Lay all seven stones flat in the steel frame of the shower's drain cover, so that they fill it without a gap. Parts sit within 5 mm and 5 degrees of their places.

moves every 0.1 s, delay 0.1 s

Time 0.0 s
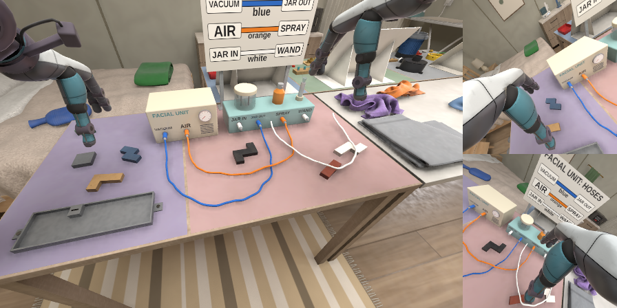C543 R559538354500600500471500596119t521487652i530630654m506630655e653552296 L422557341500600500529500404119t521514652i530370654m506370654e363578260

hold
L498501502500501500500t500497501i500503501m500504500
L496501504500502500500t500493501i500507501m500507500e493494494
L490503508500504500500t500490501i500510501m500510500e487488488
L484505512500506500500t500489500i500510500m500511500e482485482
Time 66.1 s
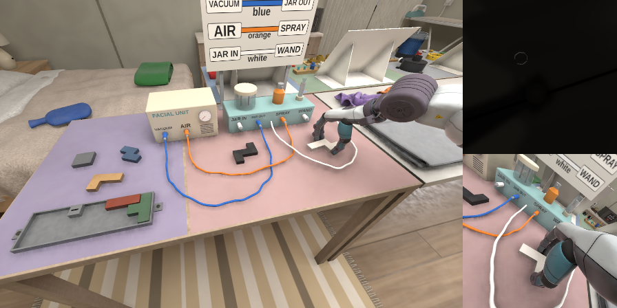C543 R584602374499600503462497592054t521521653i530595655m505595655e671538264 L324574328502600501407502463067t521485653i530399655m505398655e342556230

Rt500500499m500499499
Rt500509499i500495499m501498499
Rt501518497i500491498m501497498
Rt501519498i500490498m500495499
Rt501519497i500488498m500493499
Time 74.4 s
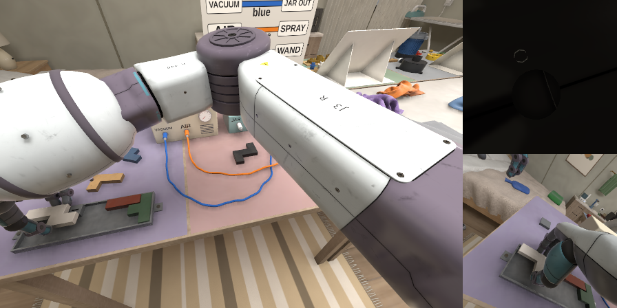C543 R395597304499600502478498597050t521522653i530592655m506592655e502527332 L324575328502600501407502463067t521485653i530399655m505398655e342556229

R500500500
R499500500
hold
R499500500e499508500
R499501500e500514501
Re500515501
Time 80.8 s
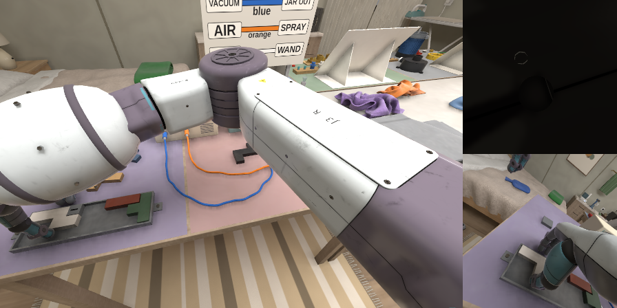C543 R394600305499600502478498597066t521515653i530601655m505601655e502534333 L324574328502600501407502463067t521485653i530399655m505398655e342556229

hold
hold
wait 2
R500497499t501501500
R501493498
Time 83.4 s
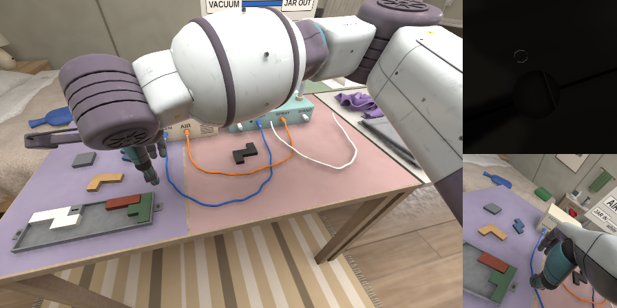C543 R455579328499600502477497597065t521515653i530601655m505601655e567519344 L324574328502600501407503463067t521485653i530399655m505398655e342556229

R531495511
R524496508
R515497506
R509498504
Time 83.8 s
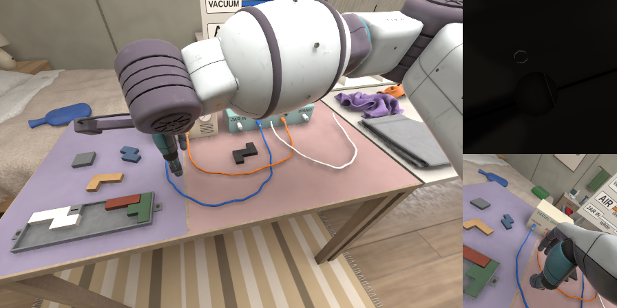C543 R467577332499600502478497597065t521515653i530601655m505601655e582518342 L324574328502600501407502463067t521485653i530399655m505398655e342556229

hold
hold
hold
R504500501t500497500i500503500m500503500 L501500500500498500500t500502500i500497500m500498500
R508499503t500493500i500507500m500507500 L503500501500496500500t500506500i500494500m500494500
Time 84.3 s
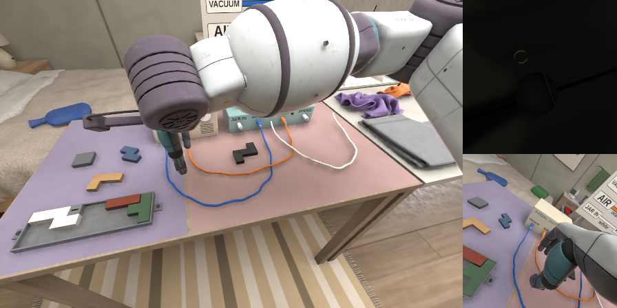C543 R469577333499600502478498597065t521515653i530601655m505601655e586518341 L324574328502600501407502463067t521485653i530399655m505398655e342556229

R516498505500501500500t500490500i500510500m500510500 L507500501500494500500t500509500i500491500m500491500
R523498507t500489500i500511500m500511500 L511500502501490500500t500511500i500490500m500489500
R532497509500502500500t500489500i500510500m500511500 L514502501501486500500t500510500i500490500m500490500
R538495511t500489500i500510500m500511500 L517503501500484500500
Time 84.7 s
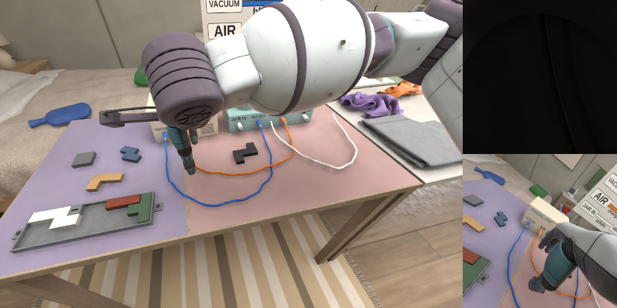C543 R475576335499600502478497598085t521506653i530611655m505611655e593518339 L327574329502600501411502454084t521494653i530390655m505389655e342557225

R540494513500502500500t501489500i500508500m500511500e545500481 L518503501500482500500
R541494513500502499500t501489499i500511499m500511500 L519502502501482499500
R542494513500502499500t500491499i500509499m500509500 L518502502501482499500
R542493513500502500500t500495499e545502473 L518502502501482499500
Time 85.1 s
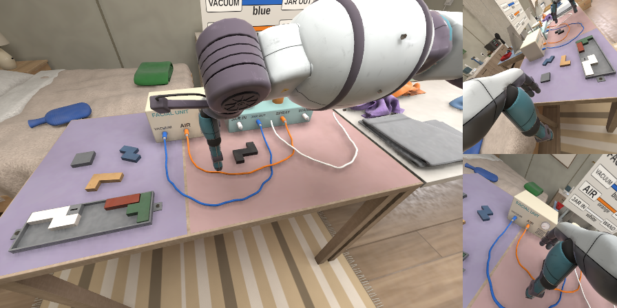C542 R491573340499600502481497598113t521491653i530624655m505625655e611518331 L334575329501600501425502434097t521501653i530383655m505383655e339559215

R542494512500502500500 L519503502501482499500
R542494512500502500500 L519503502501482500500
R542495512500502500500 L519504502501482500500
R541495511500502500500e537505468 L518504502501482499500
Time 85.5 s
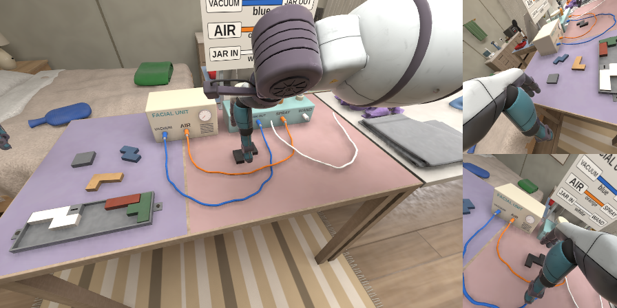C542 R509571345499600503484497599119t521486652i530628654m505630655e630520320 L342576331501600502445502416097t521501653i530383655m505383655e338559206

R542494511500502499500 L518503502501482499500
R542493512500502499500 L519503502501482500500
R542495513499502500500 L519505501500482500500
R542495514500503500500 L518503502500482500500
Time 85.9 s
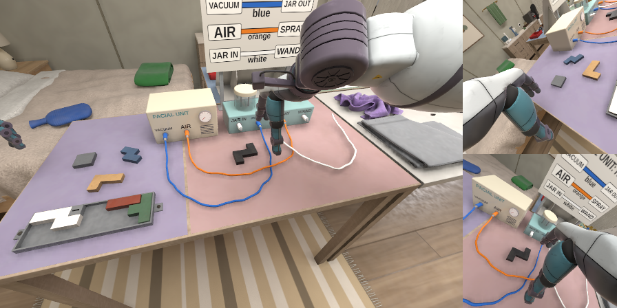C542 R525570350500600503486497599119t521486652i530628654m505630655e646525306 L348579332501600502466502406097t521501653i530383655m505383655e338557199

R542495513 L518503502501483500500
R541494513500502500500 L519503502501483500500
R542494513500502500500 L519503502500482500500
R542495513500502500500 L519503502500482500500
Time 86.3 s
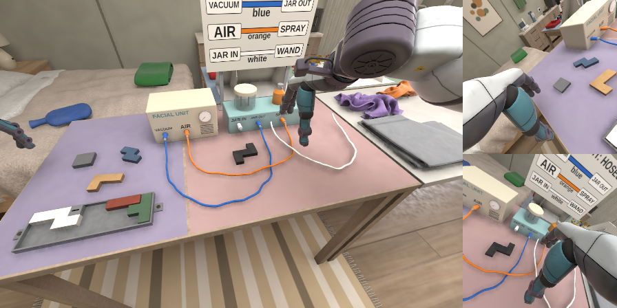C543 R542568355500600502489498599119t521486652i530628654m505630655e657528292 L356580332500600503492503400097t521501653i530383655m505383655e337557197

R542495513500502500500 L519503501500482500500
R542495513500502500500 L519502501500482500500
R541494513500502499500 L519502501499482500500
R541494513501502499500 L519503501499483501500
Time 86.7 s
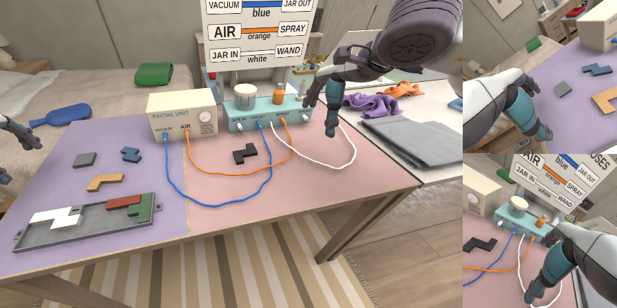C542 R562565361499600502492498600119t521486652i530628654m505630655e665532278 L365582333500600503522503402097t521501653i530383655m505383655e338559200

R541494513501502500500 L520504502500483501500
R542496513500502500500 L520504502500482501500e503509523
R537496511500502500500 L520503501499482500500
R528496508500502500500 L520503501499482500500
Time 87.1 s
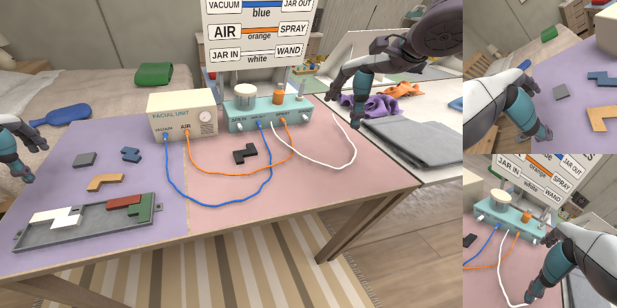C542 R580563367500600502495498600119t521486652i530628654m505630655e669533268 L373583334499600503546503411097t521501653i530383655m505383655e339563208

R518497506 L519504501499482500500
R511499503 L519504501499482501500
R505499501 L519504501499482501500
R502500500 L519503500499482501500
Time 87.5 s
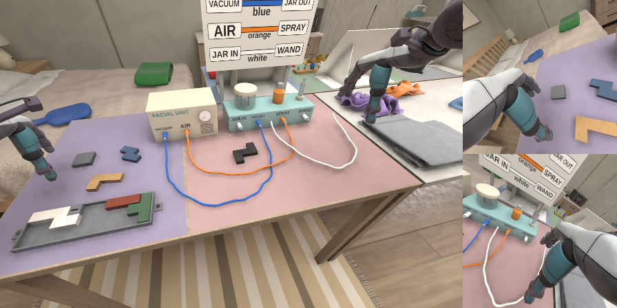C542 R589561369500600502496498600119t521486652i530628654m505630655e671534263 L381583334499600503568503427097t521501653i530383655m505383655e342567219

L519503500499483500500e510503532
R500500500 L520503501499483500500e507492531
L518503502499485500500e502474526
L515502502499487500500e498459521
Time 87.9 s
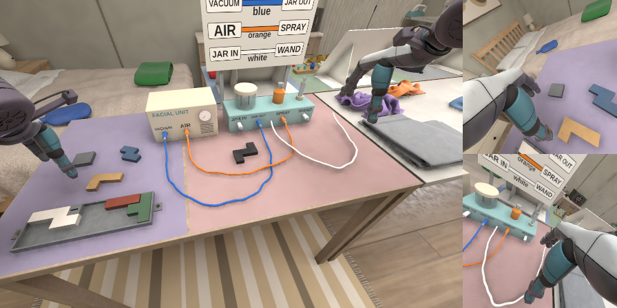C543 R589561369500600502496498600119t521486652i530628654m505630655e671534263 L389584334498600503585503447097t521501653i530383655m505383655e346568232

L513501500499488500500e496451518
L513501500499488500500e499449519
L514502501499487500500e503451520
Re500501500 L515502501499485499500e507451523
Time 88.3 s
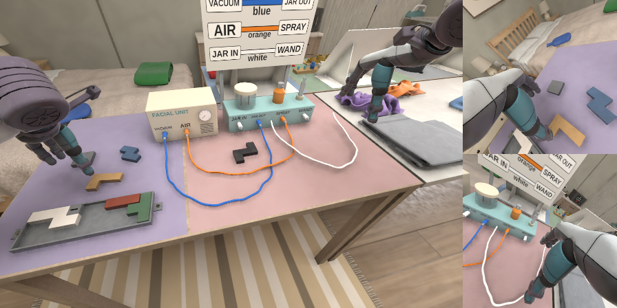C542 R589560369500600502496498600119t521486652i530628654m505630655e671534263 L395585334497600502593503464097t521501653i530383655m505383655e345550240

L518503501499484499500e511452527
L519503501499483500500e514457529
L519502501500482500500e518459529
L517507500499483500500e517469526
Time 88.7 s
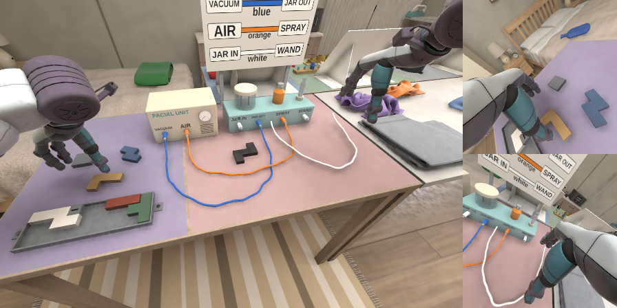C543 R589561369500600502496498600119t521486652i530628654m505630655e671534263 L402587335498600501599503486097t521501653i530383655m505383655e349531251

L514511501500487500500e516479522
Re500502500 L509517501499492500500e511490516
L505511502500496500500e508491510
L502509500499498500500
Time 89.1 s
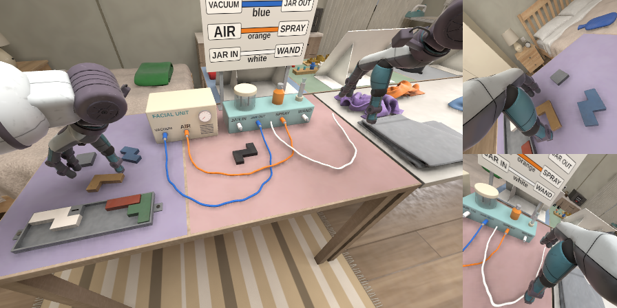C543 R589561370500600502496498600119t521486652i530628654m505630655e671534263 L408592335497600501600503506097t521501653i530383655m505383655e355521260

hold
Le501499501
hold
hold
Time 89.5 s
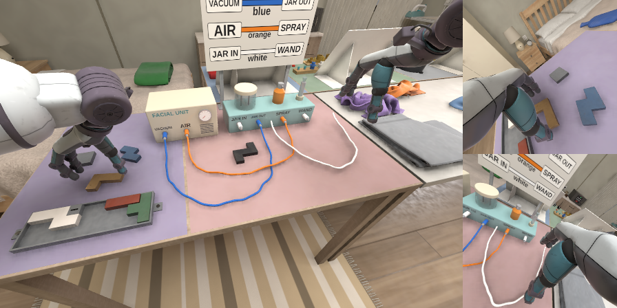C542 R589561369500600502496498600119t521486652i530628654m505630655e671534263 L409593335497600500600503508097t521501653i530383655m505383655e356520261

hold
L500501500500500499500e501496500
L500502500e502490500
Re500500500 L500504501
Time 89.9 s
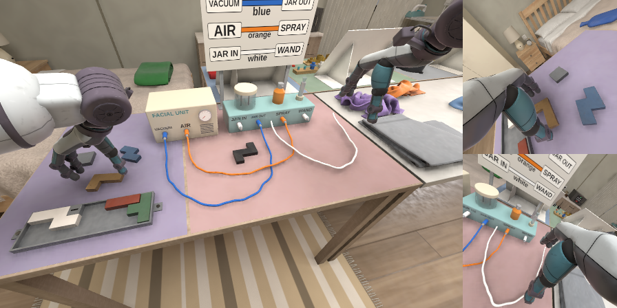C543 R589561369500600502496498600119t521486652i530628654m505630655e671535263 L409594335498600500600502508097t521501653i530383655m505383655e357519261

L500506501e502493502
L500509500e503491502
L501507500e503488501
L501510499500499499500e503493502
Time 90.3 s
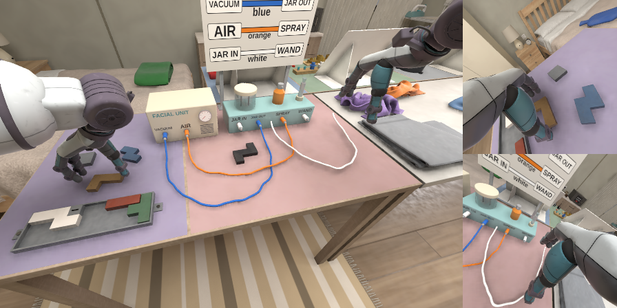C543 R589561369500600502496498600119t521486652i530628654m505630655e671535263 L409597335498600500600502508097t521501653i530383655m505383655e358516262

Re500502501 L501510500
L500507501
L500507501
L500506499
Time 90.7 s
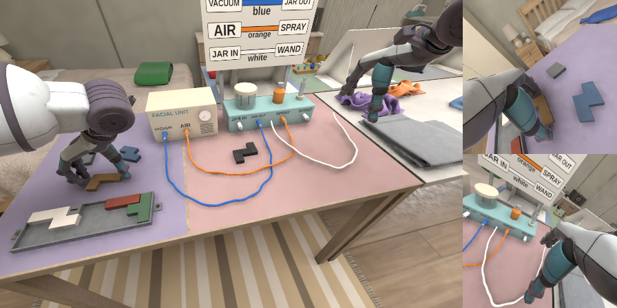C543 R589560369500600502496498600119t521486652i530628654m505630655e671534263 L409600335499600500600501509097t521501653i530383655m505383655e359514263

L500503500
hold
hold
hold
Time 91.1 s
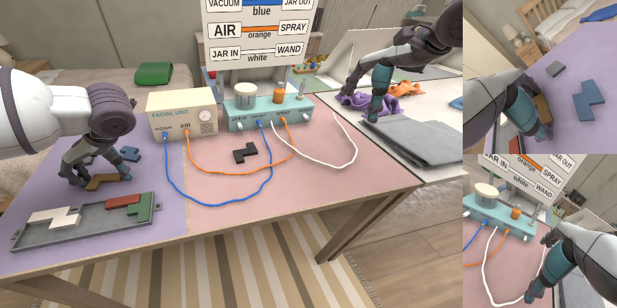C542 R589560369500600502496498600119t521486652i530628654m505630655e671534263 L409601335499600500600501509097t521501653i530383655m505383655e359515263

Lt500497500i500502500m500503500
Lt500494500i500506500m500507500
Lt500491500i500509500m500510500
Lt500489500i500510500m500511500
Lt500491500i500504500m501500500
Lt500499500i500499500m500499500
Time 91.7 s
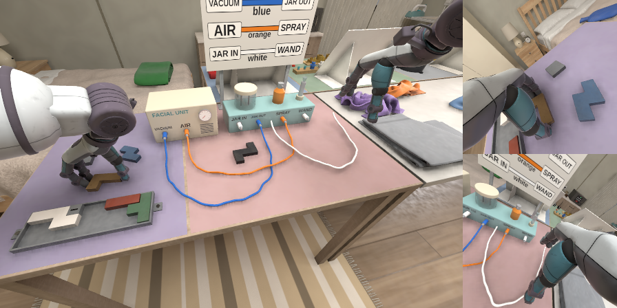C543 R589560369500600502496498600119t521486652i530628654m505630655e671534263 L409601335499600500600501509083t521494653i530391655m505391655e359515263

Lt500493500i500503500m500501499
Lt500488500i500508500m500506499
hold
L500501500t501485500i500511500m500508500
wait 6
L501500500
L501499500
L500497500
L500494500
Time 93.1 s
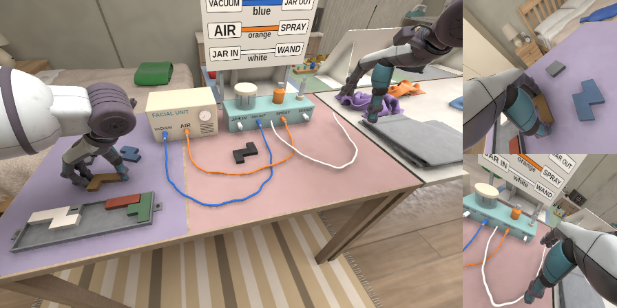C543 R589560369500600502496498600119t521486652i530628654m505630655e671534263 L409601335499600500600501509078t522491654i530393655m506393655e359515263

L500491500
R500500500 L500490500
L500491501e501492499
L500492501
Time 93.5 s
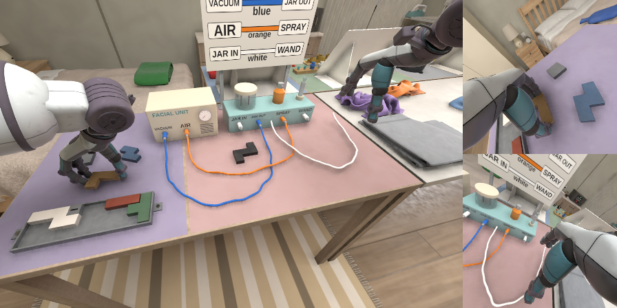C543 R589560369500600502496498600119t521486652i530628654m505630655e671534263 L409599335499600500600501509078t522491654i530393655m506393655e359514262

L500494501
L500497500
L500498500
hold
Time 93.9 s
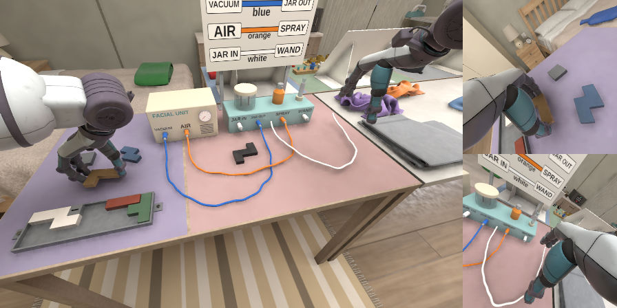C542 R589561369500600502496498600119t521486652i530628654m505630655e671535263 L409597336499600500600501509078t522491654i530393655m506393655e359512262

hold
L500497499500502500500
L499495499500504500500
L498490498500507500500
L498488496500510500500
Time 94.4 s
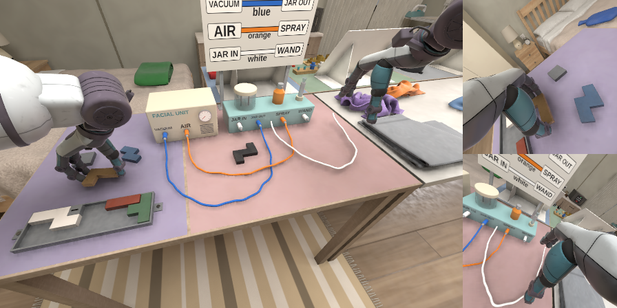C543 R589561369500600502496498600119t521486652i530628654m505630655e671534263 L409595335499600500600501506078t522491654i530393655m506393655e358512261

L498488494501513500500
L499492492501516500500
L499496491500518500500e489496479
L499498491500519500500
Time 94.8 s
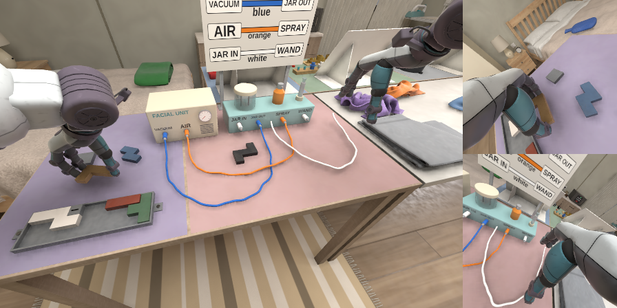C543 R589561369500600502496498600119t521486652i530628654m505630655e671535263 L408591333499600500599501487078t522491654i530393655m506393655e354510255

L499499492500519500500
L500499492500518499500
L500499492500518499500e488500475
L499498491500518500500
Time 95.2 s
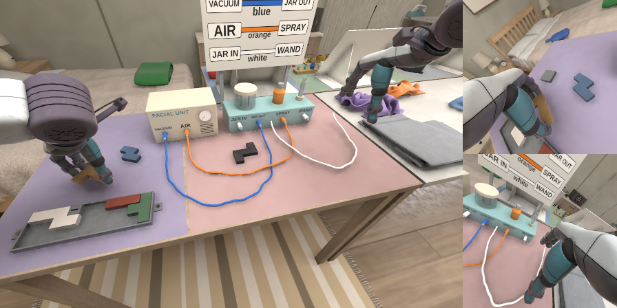C543 R589561369500600502496498600119t521486652i530628654m505630655e671534263 L408590330499600500592501461078t522491654i530393655m506393655e350510245

L499498491501518500500
L499500491500518499500
L499500492500518499500
L499500492500518500500e490505472
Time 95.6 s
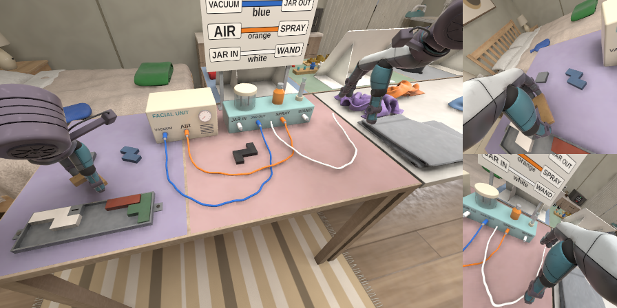C542 R589561369500600502496498600119t521486652i530628654m505630655e671535263 L408590326499600500578501438078t522491654i530393655m506393655e345511234

L499500492501518500500
L499499492501518499500e489514467
L499499491500518499500e489519467
L499499491500518499500
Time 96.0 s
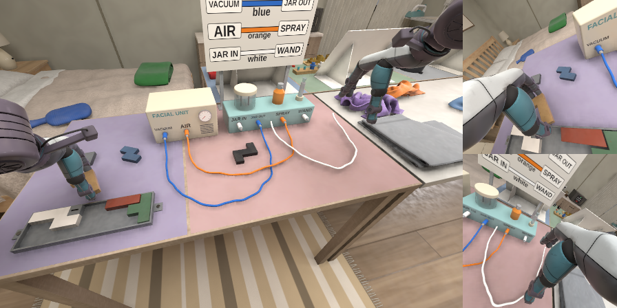C543 R589561369500600502496498600119t521486652i530628654m505630655e671535263 L408590323498600501562502421078t522491654i530393655m506393655e341515222

L499498492500518499500
L499498492500519499500
L499498492501519499500
L499498492501518499500
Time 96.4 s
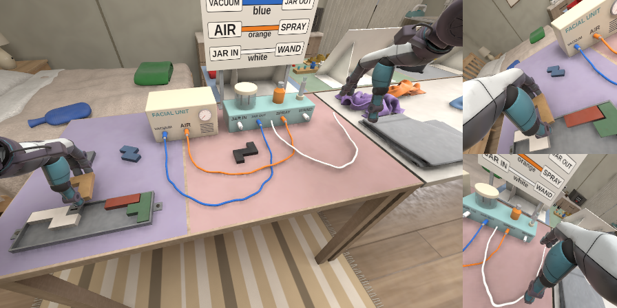C543 R589560369500600502496498600119t521486652i530628654m505630655e671534263 L407589319499600501535501406078t522491654i530393655m506393655e338520210

L498499492500518499500
L498499492500518499500e499505476
L498499492500518500500
L499499491500518500500
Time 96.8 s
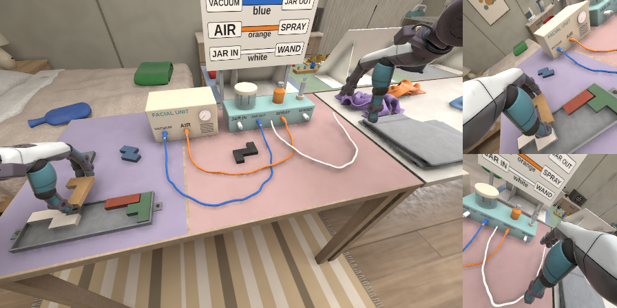C543 R589560369500600502496498600119t521486652i530628654m505630655e671534263 L407589316500600501509501400078t522491654i530393655m506393655e336523199

L499500491500518499500
L499500492500518499500
L499500492499518499500
L500500492499518499500
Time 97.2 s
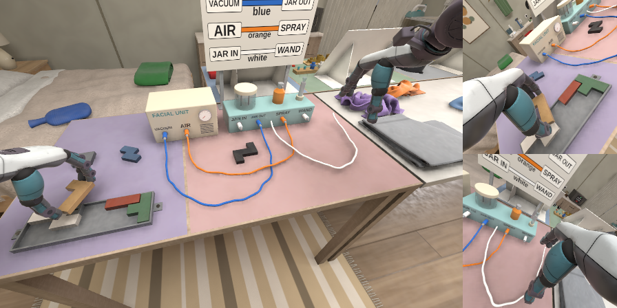C542 R589561369500600502496498600119t521486652i530628654m505630655e671534263 L407589312500600502482502402078t522491654i530393655m506393655e336526191

L500500493500518499500
L499501493500518500500
L499501493500518500500
L500501492500518499500e501499497
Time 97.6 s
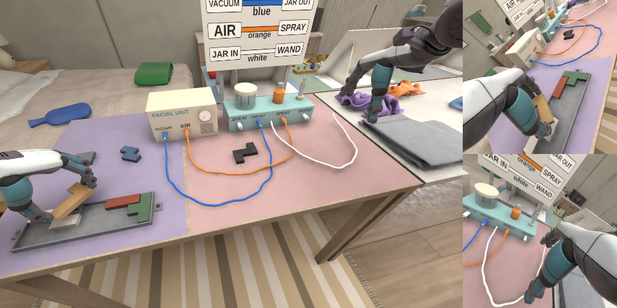C543 R589561369500600502496498600119t521486652i530628654m505630655e671534263 L407589309500600502459502409078t522491654i530393655m506393655e336528187

L499501492499519499500
L499502492499519500500
L500503493499518500500
L500501493500518500500
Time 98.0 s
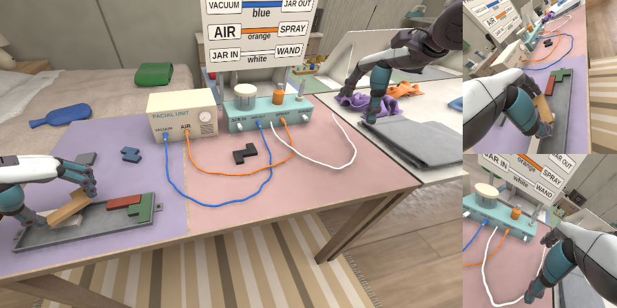C542 R589562370500600502496498600119t521486652i530628654m505630655e671535263 L406591306501600501434502425078t522491654i530393655m506393655e336529187

L500500493500518500500t500484499
L500501493499518500500
L500501493499518500500
L500501493499519500500
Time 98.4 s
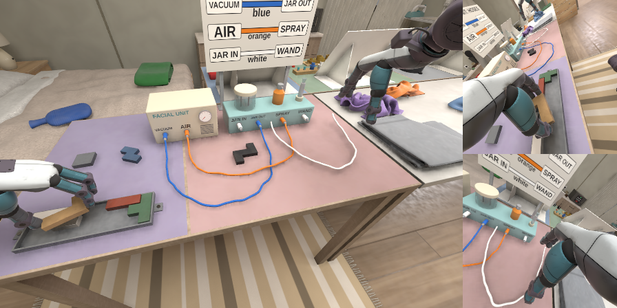C542 R589562370500600502496498600119t521486652i530628654m505630655e671535263 L406591303501600501416502445078t522491653i530393655m506393655e336530189

Re500501500 L500501492499519500500e500495511
L500502493499517500500
L499507494499513500500
L499513495499509500500
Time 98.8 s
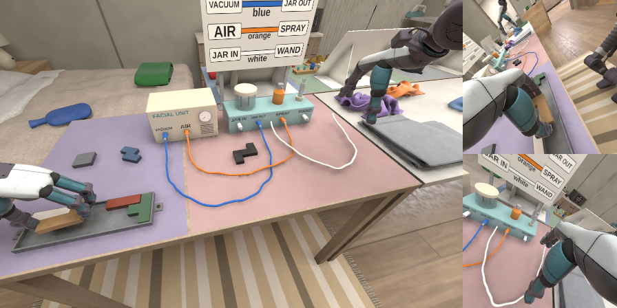C543 R589562369500600502496498600119t521486652i530628654m505630655e671535263 L406592299501600501405502470078t522491653i530393655m505393655e336528192

L499514496500505500500
L500510498
L500505499
hold
